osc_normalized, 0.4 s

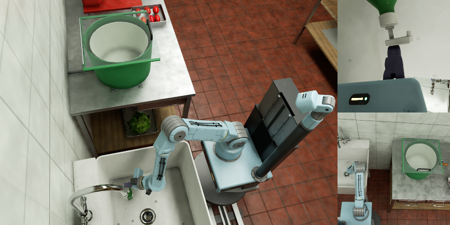R 659 82 729, 79 -25 -56, 31 95 0, 0. Base. Camera 606 542 2151, -16 -51 -85, -97 23 5

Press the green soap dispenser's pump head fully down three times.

[0.001, -0.001, -0.139, 0.000, 0.000, 0.000, 1.00, 0.000, 0.000, 0.000]
